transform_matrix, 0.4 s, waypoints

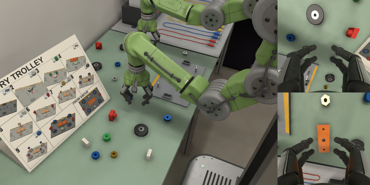R 587 -247 53, 0 0 -100, 96 28 0, 55, tips 18 -36 147, 18 36 146, -18 36 146, -18 -36 146. L 453 133 71, 0 -1 -100, 95 32 -1, 39, tips 18 27 147, 18 -27 146, -18 -27 147, -18 26 147. Base. Camera 139 765 785, 31 -65 -69, -90 -44 0
right matrix: -0.280 0.960 -0.004 0.587 0.960 0.280 0.001 -0.247 0.002 -0.004 -1.000 0.053; gripper: 0.055; thumb: 0.018 -0.036 0.147; index: 0.018 0.036 0.146; middle: -0.018 0.036 0.146; ring: -0.018 -0.036 0.146
left matrix: -0.318 0.948 -0.004 0.453 0.948 0.318 -0.013 0.133 -0.011 -0.008 -1.000 0.071; gripper: 0.039; thumb: 0.018 0.027 0.147; index: 0.018 -0.027 0.146; middle: -0.018 -0.027 0.147; ring: -0.018 0.026 0.147
base: 0.000 0.000 0.000

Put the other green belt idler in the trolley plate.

right matrix: -0.281 0.960 -0.001 0.587 0.960 0.281 0.002 -0.247 0.003 -0.001 -1.000 0.052
left matrix: -0.341 0.940 -0.001 0.484 0.940 0.341 -0.001 0.247 0.000 -0.001 -1.000 0.068; gripper: 0.038; thumb: 0.018 0.028 0.147; middle: -0.018 -0.026 0.146
